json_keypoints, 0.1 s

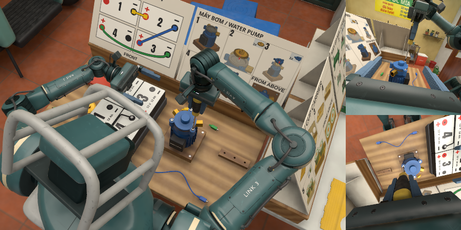R 438 -63 314, 0 1 -100, 3 100 1, 29. L 466 128 244, 0 -100 0, -100 0 0, 110. Base. Camera -98 -231 1163, 48 22 -85, 47 -88 3
{"right": {"points": [437.8, -63.3, 434.1, 437.0, -87.1, 313.9, 438.2, -38.3, 314.2]}, "left": {"points": [465.5, 248.3, 244.2, 400.6, 128.2, 244.2, 530.6, 128.4, 244.1]}, "base": [0.0, 0.0, 0.000]}

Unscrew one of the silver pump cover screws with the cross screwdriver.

{"right": {"points": [438.6, -64.0, 430.1, 440.7, -73.2, 310.0, 436.0, -53.7, 310.1]}, "left": {"points": [466.0, 248.2, 244.1, 401.2, 128.2, 243.9, 531.2, 128.3, 243.8]}, "base": [-0.1, 0.0, 0.000]}
